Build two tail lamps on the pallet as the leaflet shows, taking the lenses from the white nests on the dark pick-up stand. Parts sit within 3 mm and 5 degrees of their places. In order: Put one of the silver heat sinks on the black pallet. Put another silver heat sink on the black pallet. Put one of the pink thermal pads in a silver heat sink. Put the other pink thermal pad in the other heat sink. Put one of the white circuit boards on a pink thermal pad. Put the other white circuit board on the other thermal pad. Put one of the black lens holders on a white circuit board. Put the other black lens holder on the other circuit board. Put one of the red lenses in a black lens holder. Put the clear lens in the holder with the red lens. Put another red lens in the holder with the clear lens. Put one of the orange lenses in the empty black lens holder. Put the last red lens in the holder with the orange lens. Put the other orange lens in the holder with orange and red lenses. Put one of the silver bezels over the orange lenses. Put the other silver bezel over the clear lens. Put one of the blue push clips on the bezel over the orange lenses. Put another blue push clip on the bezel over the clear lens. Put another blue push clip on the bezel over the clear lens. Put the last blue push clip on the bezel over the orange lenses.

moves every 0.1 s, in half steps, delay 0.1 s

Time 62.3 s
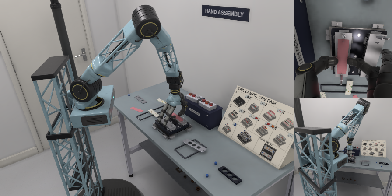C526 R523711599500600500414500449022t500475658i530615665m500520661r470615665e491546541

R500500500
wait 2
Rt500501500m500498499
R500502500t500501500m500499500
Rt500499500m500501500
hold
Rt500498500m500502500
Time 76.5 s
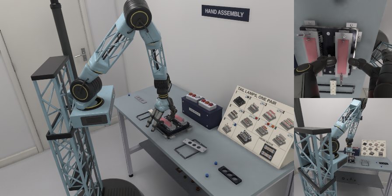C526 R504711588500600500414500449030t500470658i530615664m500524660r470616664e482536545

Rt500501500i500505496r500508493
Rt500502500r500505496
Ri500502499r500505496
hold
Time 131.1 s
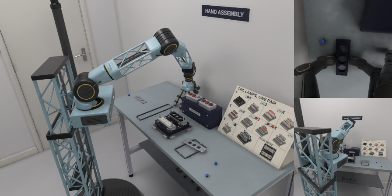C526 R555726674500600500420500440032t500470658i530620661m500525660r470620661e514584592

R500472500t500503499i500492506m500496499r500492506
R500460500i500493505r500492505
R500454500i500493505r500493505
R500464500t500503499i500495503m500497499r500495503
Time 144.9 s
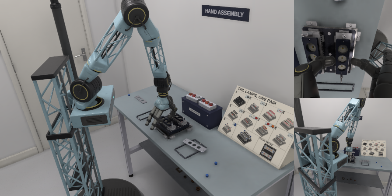C526 R504708588500600500414500449041t500466658i530621660m500531660r470620661e479533547

R500486500t500506500m500495500
R500472500t500499500m500499500
R504460504t500503498i500500499m500493497r500498502
R517452513500498500500t500499500i500502498m500498500r500501500
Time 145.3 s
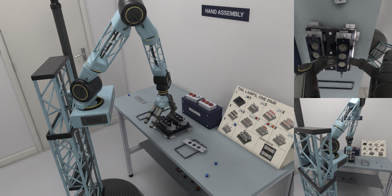C526 R504705588500600500414500449032t500472658i530623659m500527660r470625657e476531545

R533452524500494500500m500499500
R552460539500492502500t500505498i500502498m500491497r500497503
R569466552500492502500t500501500i500503497m500500501r500499500
R581472560500490502500t500503499i500502498m500496499r500500499
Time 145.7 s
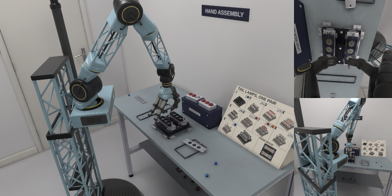C526 R513694594500600499416499445023t500473657i530621661m500521658r470623659e472529542

R583472562500488502500t500499501i500505496m500505502r500503497
R585474563500488500500r500503497
R585474563500490500500r500503497
R585474565500490500500r500503497
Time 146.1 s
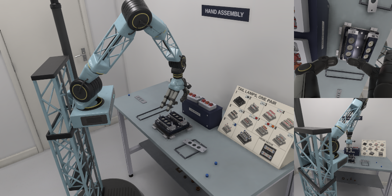C526 R531688608498600499421498438027t500474657i530624658m500524660r470620661e481536543

R583474562500488500500r500503497
R581478558500488500500r500503497
R575482556500490498500r500506494
R562492545500492498500r500507494
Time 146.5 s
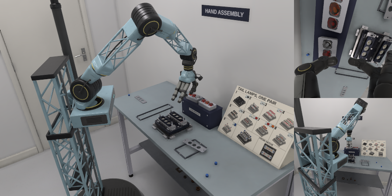C526 R548683621497600498427497432028t500473658i530625657m500525660r470618663e491545547

R544500532
R525504517500498498500r500504497
R510506509r500503497
R502504502
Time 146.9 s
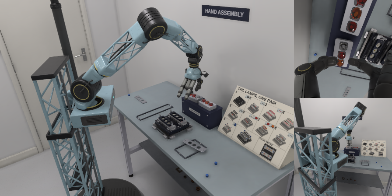C526 R556683628497600498429497430028t500473658i530625657m500525660r470623658e497551552

hold
R500500500500500500500
hold
hold
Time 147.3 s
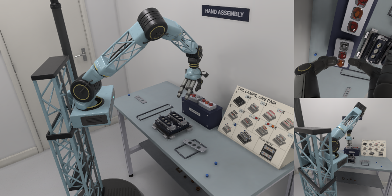C526 R557684628498600498429497430028t500473658i530625657m500525660r470625657e497551553

R498506500
R498512500502498498500
R500522500
R500524498
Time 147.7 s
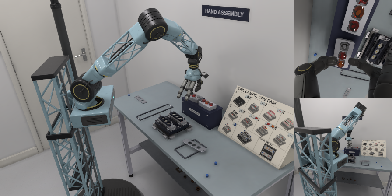C526 R556685628498600499430498429028t500473658i530625657m500525660r470625656e498552553

R500520500500498500500
R500512500
hold
hold
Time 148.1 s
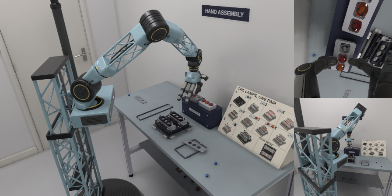C526 R556689628498600499430498428028t500473658i530625657m500525660r470625656e499554553

R500500500
hold
Rt500502500m500498500
Rt500505500m500495500
hold
Rt500504500m500495500
Rt500503500m500495500
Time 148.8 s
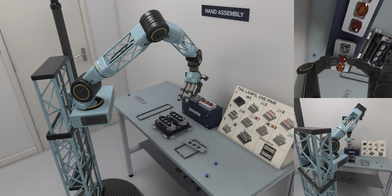C526 R556689628498600499430498428020t500477658i530625657m500520660r470625656e499554553

Rt500498500m500499500
Rt500500499i500497502m500497498r500497503
Ri500495504m500498498r500493506
Rt500502499i500493506m500497499r500493506
Ri500493505r500495504
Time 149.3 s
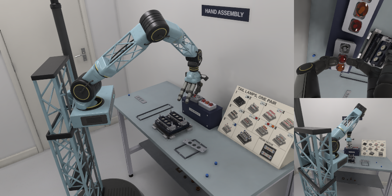C526 R556689628499600499430498428018t500477657i530622659m500518659r470623659e499554553

R500498500i500492506r500494504
R500496500i500493505r500495504
R500490500r500494504
R500478500
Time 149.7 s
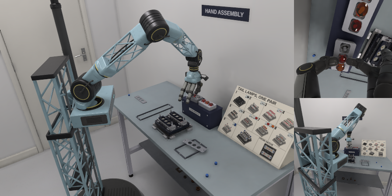C526 R556689628498600499430498428018t500477658i530613666m500518660r470615665e499554553

R500470500
R498470498
R498476498
R500486500
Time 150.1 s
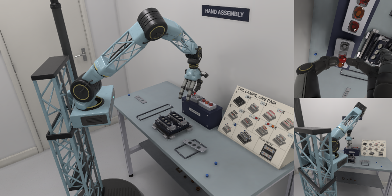C526 R556684628499600499430498428018t500477658i530611667m500518660r470611667e497551552

hold
hold
hold
R490498495500502500500
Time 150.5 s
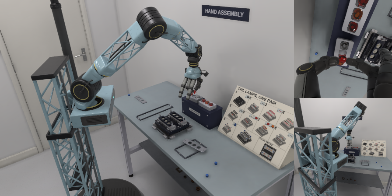C526 R556682628499600499430498428018t500477658i530611667m500518660r470611667e496550552

R477498487500504500500
R457500476500506500500
R438506465500508500500
R420512454500510500500
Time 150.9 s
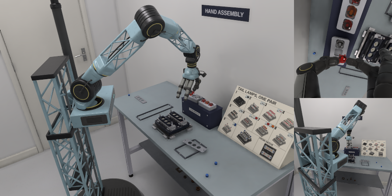C526 R551682625499600499428498430018t500477658i530611667m500518660r470611667e493547550

R411518449500512500500
R407524447500512502500
R407526447500512502500
R407528445500512502500
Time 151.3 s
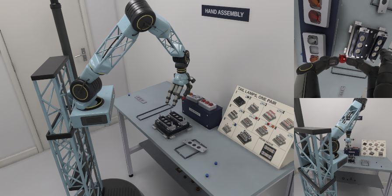C526 R533686615499600499423499437018t500477658i530611667m500518660r470611667e484537546

R407528447498512502500
R409528447498512504500
R412528451500512504500
R426532458500510502500
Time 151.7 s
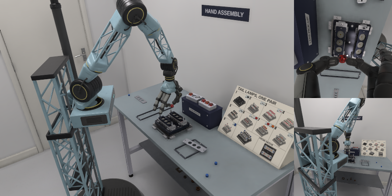C526 R513692603498600498417498444018t500477658i530611667m500518660r470611667e475530545

R442536467500508502500
R465538480
R485536489
R494526496
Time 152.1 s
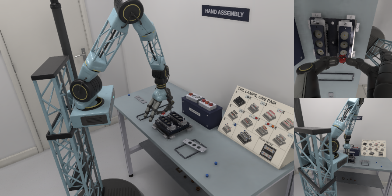C526 R501699595498600499414497449018t500477658i530611667m500518660r470611667e473529547

R498516500
R500506502
R500502500
hold
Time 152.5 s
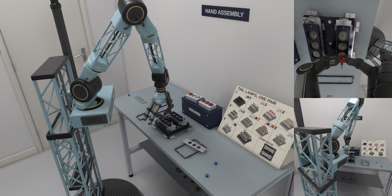C526 R500703595497600499414497449018t500477658i530611667m500518660r470611667e476531549

R500500500
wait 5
R500502498
R500504498
R500506500
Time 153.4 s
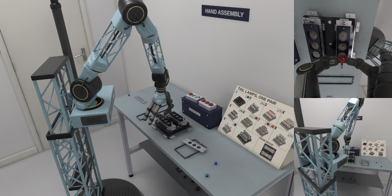C526 R500704595497600499414497449018t500477658i530611667m500518660r470611667e477531549

R500506500
R500506500
R500508500
R500510500
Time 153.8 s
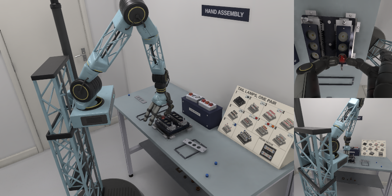C526 R500705595497600499414497449018t500477658i530611667m500518660r470611667e478532549

R500508500
hold
hold
hold
Rt500501500m500498500
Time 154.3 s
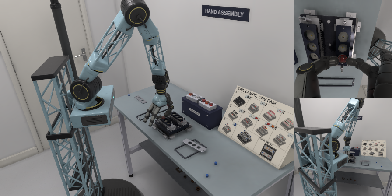C526 R500706595497600499414497449018t500477658i530611667m500518660r470611667e479533550

R500500500t500501500m500499500
Rt500499500m500501500
hold
Rt500498500m500502500
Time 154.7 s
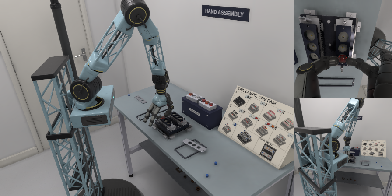C526 R500707595497600499414497449018t500477658i530611667m500518660r470611667e479533550

Rt500496500i500506496m500506500r500506496
Rt500497500i500510493r500510493
Ri500510492r500510492
Ri500507494r500507494
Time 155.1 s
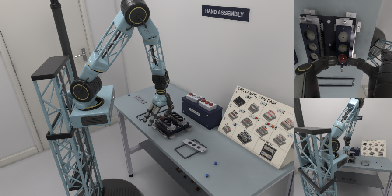C526 R500707595497600499414497449026t500474658i530616664m500523660r470616664e479533550

Ri500504496r500505496
Ri500505496
hold
Ri500505496
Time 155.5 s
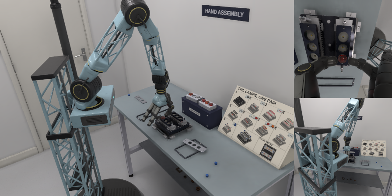C526 R500707595497600499414497449028t500473658i530621661m500524660r470625657e479533550

Ri500502498
hold
R500498500i500501499
R500492500i500503497
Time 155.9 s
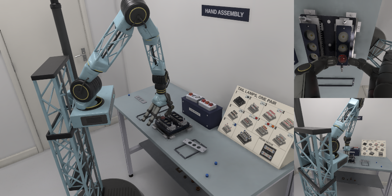C526 R500707595497600499414497449028t500473658i530623659m500524660r470624657e479533550

R502482500i500503497
R502470500
R512462505i500503497
R527458511500498500500
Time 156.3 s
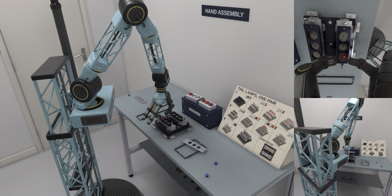C526 R501703595497600499414497449028t500473658i530622659m500524660r470624657e476531548

R551460521500494500500
R573466530500492500500
R586470537500490500500
R594472541500488500500
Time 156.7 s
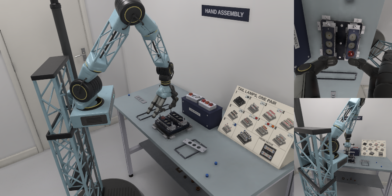C526 R511694599497600498416497446028t500473658i530622659m500524660r470624657e475530544

R598472541500488500500
R598474541500490500500
R598474541500488498500
R596474541500488498500
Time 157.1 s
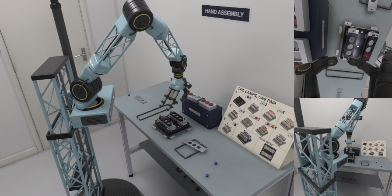C526 R531688608497600498421496439028t500473658i530622659m500524660r470624657e483538543

R594476541500490498500
R592480539500490498500e544546510
R580486534500490498500e546554496
R563496525500492498500e540550492
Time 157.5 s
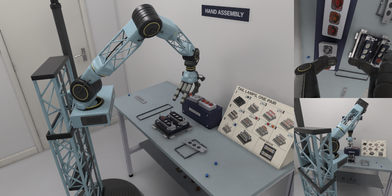C526 R552683618497600497427496432028t500473658i530622659m500524660r470624657e493547546

R541504516r500500499e526534499
R520508509
R506506504r500501499
R500502500r500503497
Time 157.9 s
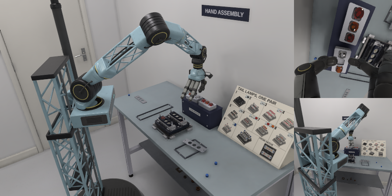C526 R561683622497600497429496430028t500473658i530622659m500524660r470623659e499556545

Rr500503497
Rr500505496
hold
hold
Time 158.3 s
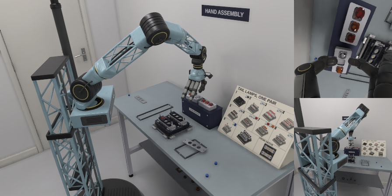C526 R561684622498600497429497430028t500473658i530622659m500524660r470620661e499556546

R500502500500494500500
R498506500502488500500r500502498
R498510500502482498500e514528469
R498514498500478498500e527562439
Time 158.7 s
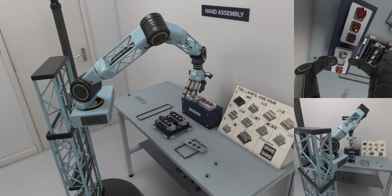C526 R561684622498600498432497427028t500473658i530622659m500524660r470624658e500556545

R500518496500480500500e529572437
R502522498502486500500e522560455
R500516500e513536477
R498512500r500503497e505516490
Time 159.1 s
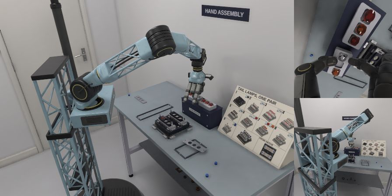C526 R561688622499600498443498418028t500473658i530622659m500524660r470623659e505569534

hold
hold
hold
hold
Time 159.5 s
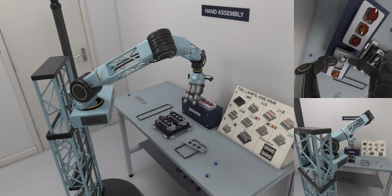C526 R561689622499600499444498417028t500473658i530622659m500524660r470622659e506571533

Rt500503500i500502498m500497500r500502498
R500500500t500505500m500495500
Rm500495500
Rt500504500i500503497m500495500
Rt500503500m500495500
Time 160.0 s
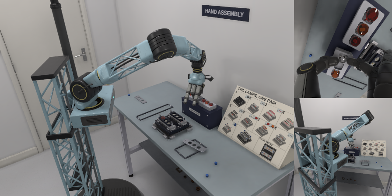C526 R561689622499600499444498417019t500477658i530621660m500520660r470621660e506571533

Rt500499500m500499499
Rt500500499i500501499m500497498r500501499
Ri500499501r500499501
Rt500502499i500498501m500497499r500497502
Ri500498501r500498502
R500498500r500498501
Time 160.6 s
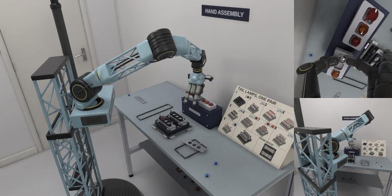C526 R561689622499600499444498417018t500477658i530618663m500518660r470618662e506571533

R500494500i500494504r500496503
R500486500i500494505
R500474500r500495504e494494492
R500468500e495498488
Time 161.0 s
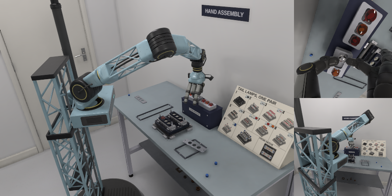C526 R561687622499600499444498417018t500477658i530613666m500518660r470615665e505570533

R500472498i500500499r500498501e497498490
R500480498e496498492
Re498500496
R500498500i500499501r500499501
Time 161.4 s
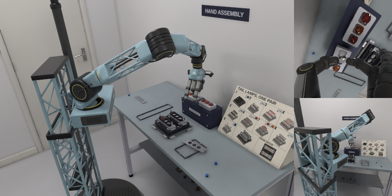C526 R561682621499600499444498418018t500477658i530612667m500518660r470612667e505570531

hold
hold
R488498495500502500500
R477500487500504500500r500501499
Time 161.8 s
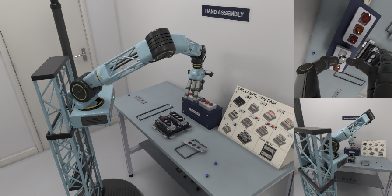C526 R561682621499600499443498418018t500477658i530611668m500518660r470611668e505570531

R455502476500510500500
R438506463500514500500
R420512454500518500500r500499500e460464458
R411518447500520502500e456464456
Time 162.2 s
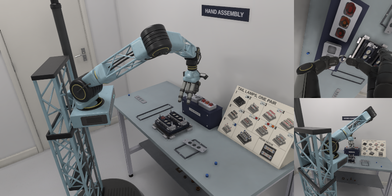C526 R552682616499600499438498422018t500477658i530610668m500518660r470612667e500564526

R405524447500520502500e454464460
R405526447500520502500e454464466
R405526447500520502500e456466470
R407526445500520502500e455466472
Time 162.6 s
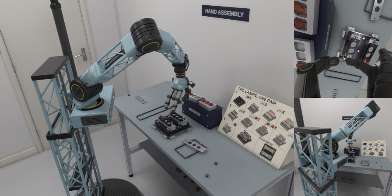C526 R530688603499600499426499433017t500477658i530610668m500518660r470610668e490556517

R409528445500520502500e457468478
R411530449498520502500e461474482
R424532458498516502500e475484487
R444536467500512504500e488494493
